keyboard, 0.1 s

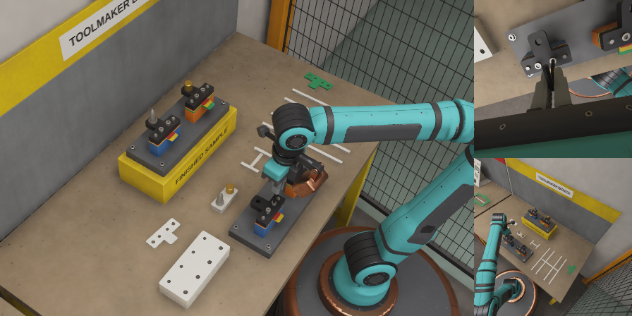R 175 1125 883, -3 100 2, 62 0 78, 6. Camera 1292, 5 76 65, 100 -7 0

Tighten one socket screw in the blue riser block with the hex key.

> f1 x6
